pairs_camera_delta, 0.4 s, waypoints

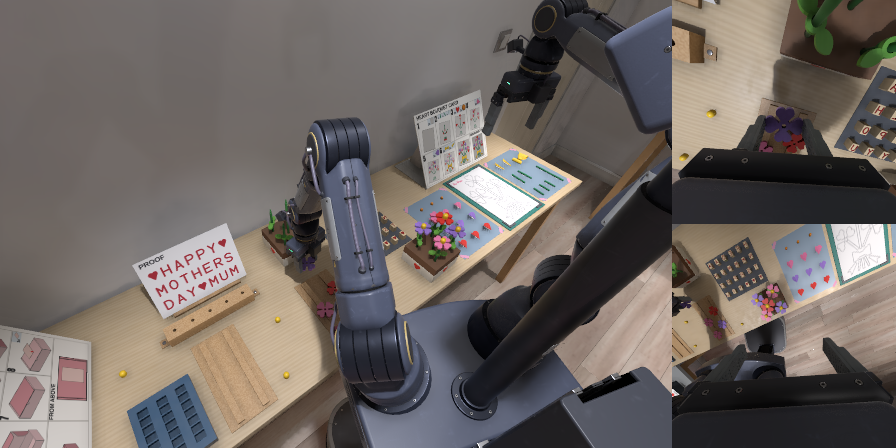R 401 -226 794, -4 69 72, 95 -19 24, 110. L -88 115 1027, -4 69 72, 65 -53 54, 52. Base. Camera 924, 4 -69 -73

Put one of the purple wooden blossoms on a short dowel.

R: position x=+0 y=+0 z=+0 rotation rx=+0.1 ry=+0.0 rz=+0.0 | L: position x=-14 y=-169 z=-9 rotation rx=+0.1 ry=+4.9 rz=+5.0 grip=-6 | base forward=+0 left=+0 turn_left=+0.0
